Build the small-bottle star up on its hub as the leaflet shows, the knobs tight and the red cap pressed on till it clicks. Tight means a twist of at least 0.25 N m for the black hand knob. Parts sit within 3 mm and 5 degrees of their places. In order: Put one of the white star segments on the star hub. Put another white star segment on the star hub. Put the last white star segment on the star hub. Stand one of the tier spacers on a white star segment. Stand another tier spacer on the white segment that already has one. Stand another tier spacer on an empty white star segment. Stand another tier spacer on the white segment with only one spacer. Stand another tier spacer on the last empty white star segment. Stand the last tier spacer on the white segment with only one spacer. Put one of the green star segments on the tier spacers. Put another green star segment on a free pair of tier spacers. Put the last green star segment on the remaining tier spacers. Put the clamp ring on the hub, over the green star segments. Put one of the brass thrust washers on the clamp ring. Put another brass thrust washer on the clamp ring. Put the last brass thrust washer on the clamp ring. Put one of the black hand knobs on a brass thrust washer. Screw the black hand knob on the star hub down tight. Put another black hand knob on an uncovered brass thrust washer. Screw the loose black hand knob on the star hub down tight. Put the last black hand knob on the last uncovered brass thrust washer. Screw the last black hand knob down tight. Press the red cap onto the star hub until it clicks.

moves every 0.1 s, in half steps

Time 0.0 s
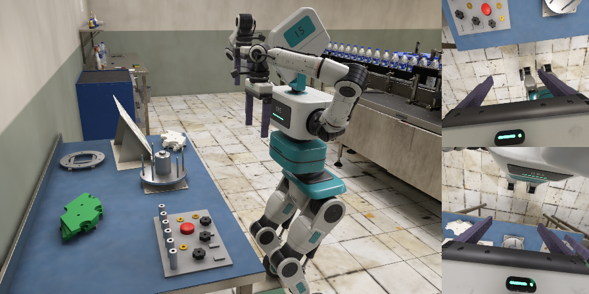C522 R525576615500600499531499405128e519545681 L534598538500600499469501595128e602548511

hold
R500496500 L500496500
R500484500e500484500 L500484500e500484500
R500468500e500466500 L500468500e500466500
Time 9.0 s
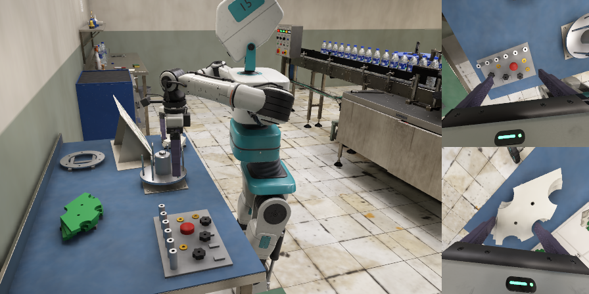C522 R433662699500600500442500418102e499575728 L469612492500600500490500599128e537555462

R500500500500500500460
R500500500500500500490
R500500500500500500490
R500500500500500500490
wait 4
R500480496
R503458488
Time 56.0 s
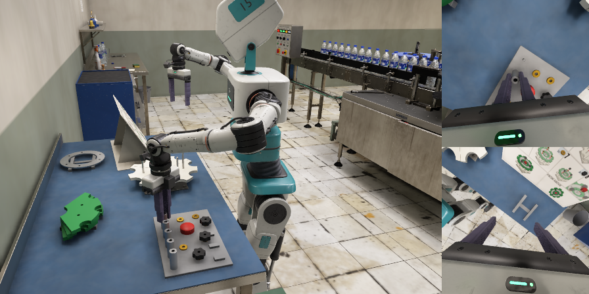C522 R449611683500600500427500568108e503569728 L456662492500600500555500584021e521576461

hold
hold
L500480500
L500454502e508486499
L497424512e504478500
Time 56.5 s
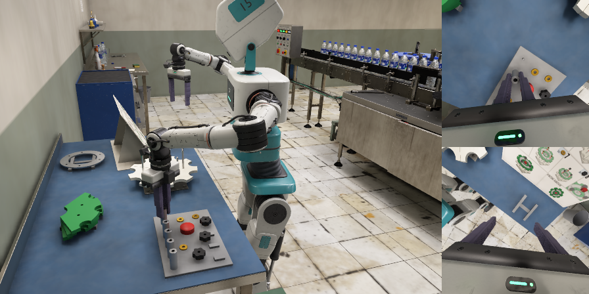C522 R449611683500600500427500568108e502569728 L456656492500600500555500584021e522574461

L493404527e491470505
L482400558498498500500
L475412588
L471428610
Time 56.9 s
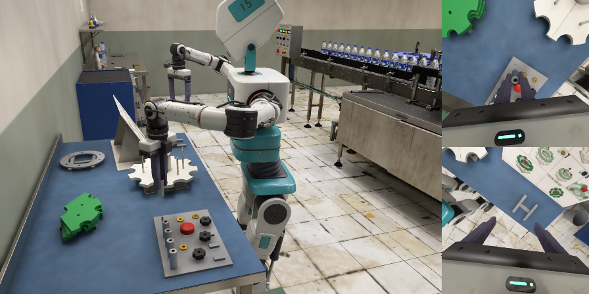C522 R449611683500600500427500568108e502569728 L452636507499600499554501584021e516567464

L467440619
L465450623e414454557
L465458625e415454568
L465464627502498500500e416464578
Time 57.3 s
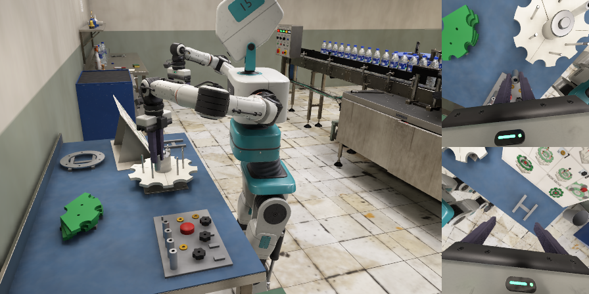C522 R449611683500600500427500568108e502569728 L444625534500600499554501584021e497557477

L462470629e421470586
L462474629e428474593
L462476629e433478602
L464482631e440484608
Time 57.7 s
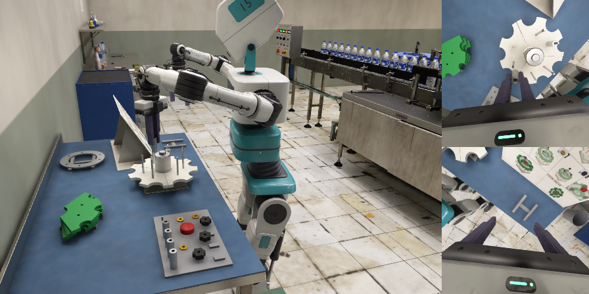C522 R449611683500600500427500568108e502569728 L437620559501600499553500585021e480551498

L464488631e448492613
L463494627502498502500e458498614
L464500619e466506613
L472508596e478510594
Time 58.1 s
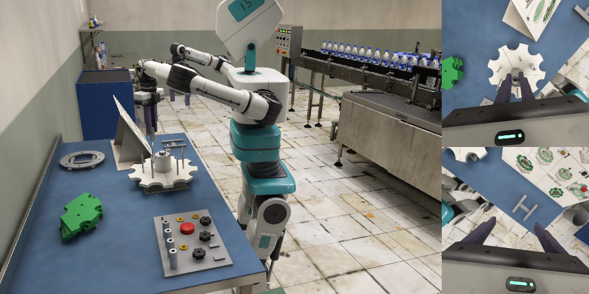C522 R449611683500600500427500568108e502569728 L430618586501600499552500585021e471550524

L481516566
L489518531
L493516507
L498510500
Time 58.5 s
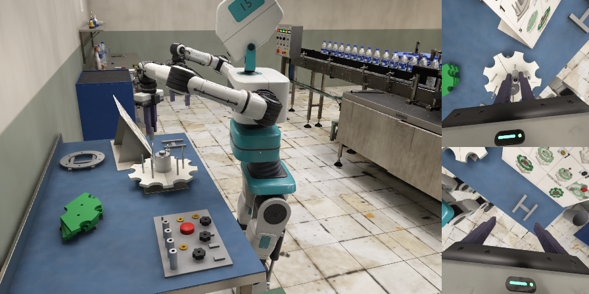C522 R449611683500600500427500568108e502569728 L427622596500600500552500585021e469553533

hold
hold
hold
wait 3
L498510498
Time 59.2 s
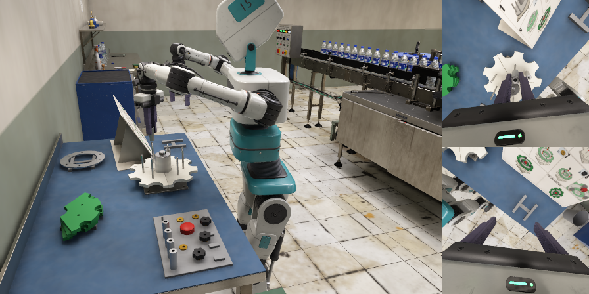C522 R449611683500600500427500568108e502569728 L428622596500600500552500585021e469553533

L498520498
L500526498
L500532500
L500550500
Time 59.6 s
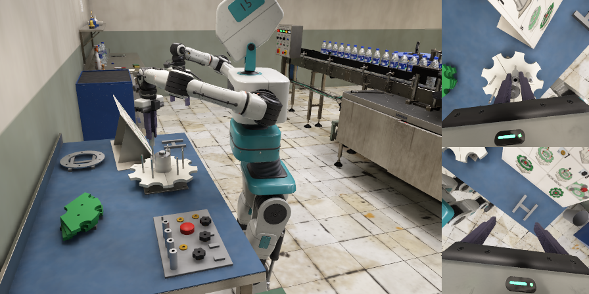C522 R449611683500600500427500568108e502569728 L427629595500600500552500585021e468556533

L500566500
L500574500e492530499
L500570500e494528501
L502554502e496522502
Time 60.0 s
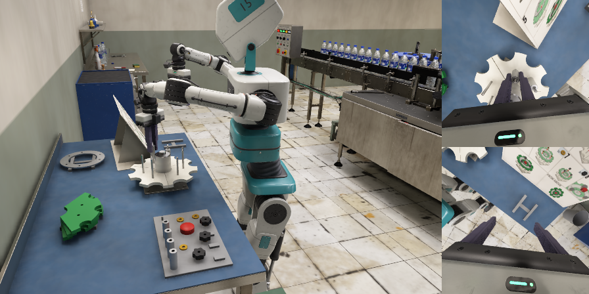C522 R449611683500600500427500568108e502569728 L427644595500600500552500585021e466563533

L502538502
L500524500
L500514500
L500506500
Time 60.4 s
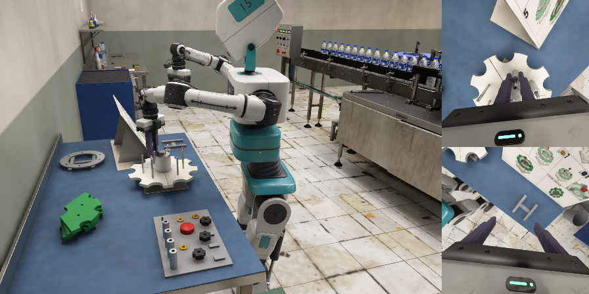C522 R449611683500600500427500568108e502569728 L427649595500600500552500585021e465566533

hold
hold
L500502500500500498514
L500502500500500498510
hold
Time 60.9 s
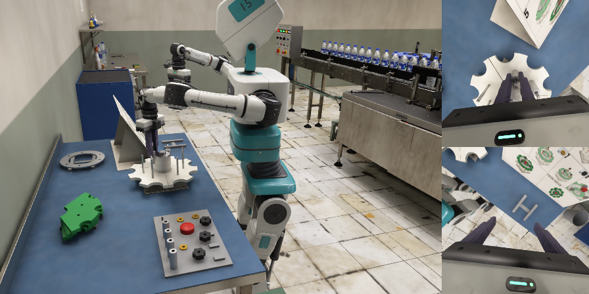C522 R449611683500600500427500568108e502569728 L427649595500600500552500585029e465566533

hold
hold
hold
L500488500
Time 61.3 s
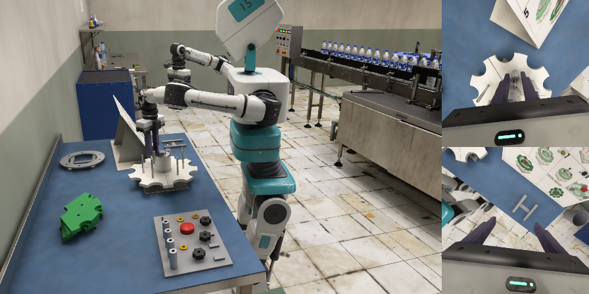C522 R449611683500600500427500568108e502569728 L427649595501600500552500585031e465566533

L500472500
L500446500
L500418498
L504404482500500500503e514448481
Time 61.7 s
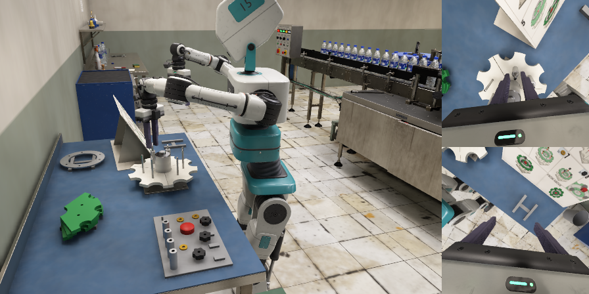C522 R449611683500600500427500568108e502569728 L427635595500600500552500585031e466561532

L513410453e521446454
L522430422e526456424
L529454394e533472399
L535476379e540484388
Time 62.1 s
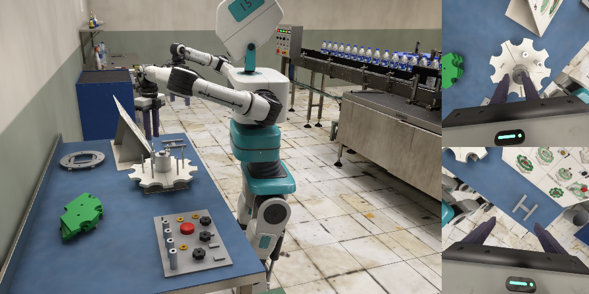C522 R449611683500600500427500568108e502569728 L433621576500600500552500585034e472552517

L537492375500502498500e548496386
L535502373e556506391
L535510373e561514398
L535516373e566522404
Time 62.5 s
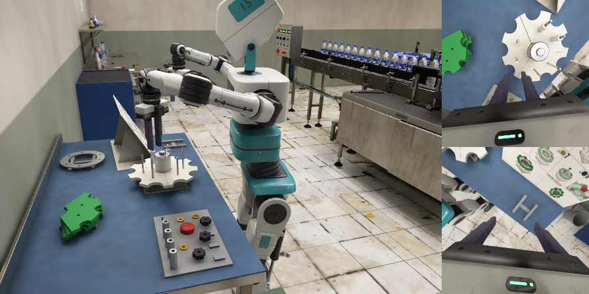C522 R449611683500600500427500568108e503569728 L440622549500600501553499585034e484552492

L535522375e571524413
L535526375498502500500
L535528377
L535530379
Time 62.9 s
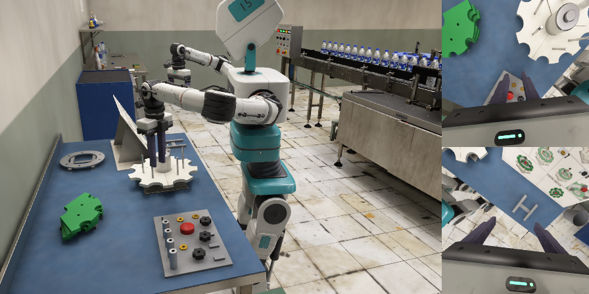C522 R449611683500600500427500568108e503569728 L447627525499600501554500584034e501559473

L535534379
L534540381e583534456
L534544383
L532548389
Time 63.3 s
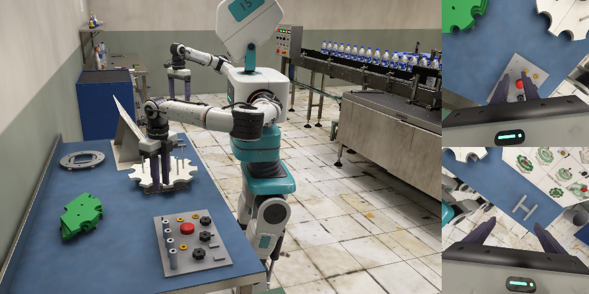C522 R449611683500600500427500568108e503569728 L454635500500600501554499584034e520567463

L529556394
L523558416498502500500
L516554445
L507542473498500500500
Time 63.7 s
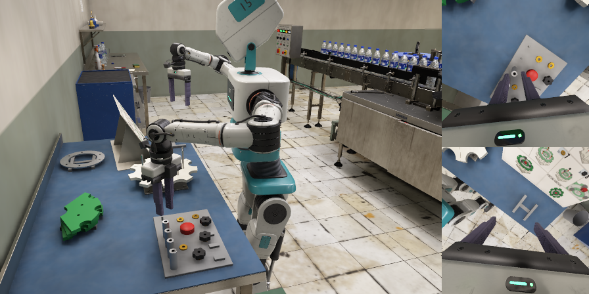C522 R449611683500600500427500568108e503569728 L459647481500600501555499584034e531574460

L501526490
L500514498
hold
hold
